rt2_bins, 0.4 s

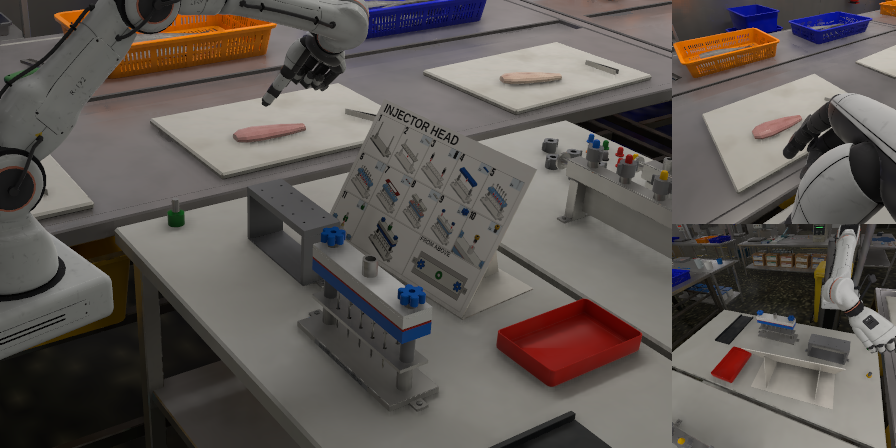R 739 125 1126, -31 50 -81, 85 52 0, 64, tips 21 7 177, 21 121 178, 9 62 106, -14 57 94, -31 55 85. Base. Camera -518 -1332 1811, 62 63 -46, 72 -69 4

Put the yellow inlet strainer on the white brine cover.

0 128 128 128 128 128 128 183 128 138 128 128 116 128 128 128 128 128 128 128 128 128 128 128 128 128
